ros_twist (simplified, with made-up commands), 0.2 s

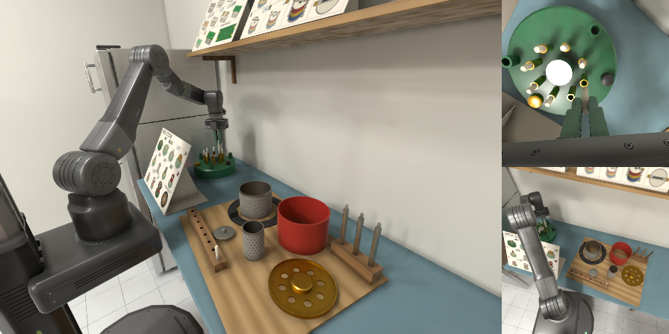R 669 233 183, -1 0 -100, 52 -85 0, 9. Base. Camera -14 -732 520, 63 67 -39, 72 -70 -4

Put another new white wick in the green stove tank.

twist: {linear: {x: 0.018, y: 0.021, z: -0.016}, angular: {x: 0.00, y: 0.00, z: 0.00}}
gripper: {position: 0.006}
cmd_vel: {linear: {x: 0.000, y: 0.000}, angular: {z: 0.00}}
